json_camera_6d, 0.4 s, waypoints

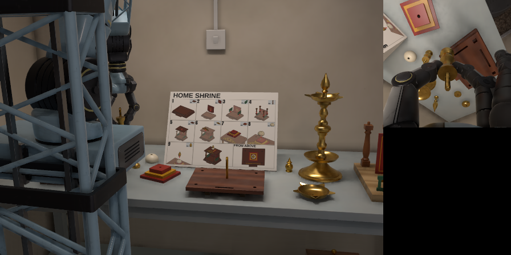R -246 -19 1410, 2 97 24, -79 17 -59, 15, tips 0 -20 175, 30 98 175, 0 18 178, -30 98 175. Camera 521, -2 -97 -25
{"arm": {"position": [-0.246, -0.019, 1.410], "rotation": [0.617, 0.175, -0.767, -0.787, 0.166, -0.595], "gripper": 0.015, "thumb": [0.000, -0.020, 0.175], "index": [0.030, 0.098, 0.175], "middle": [0.000, 0.018, 0.178], "ring": [-0.030, 0.098, 0.175]}}

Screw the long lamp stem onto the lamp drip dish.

{"arm": {"position": [-0.266, -0.062, 1.523], "rotation": [0.906, 0.082, -0.414, -0.422, 0.233, -0.876], "gripper": 0.000, "thumb": [0.000, -0.006, 0.170], "index": [0.030, 0.098, 0.175], "middle": [0.000, -0.005, 0.168], "ring": [-0.030, 0.098, 0.175]}}
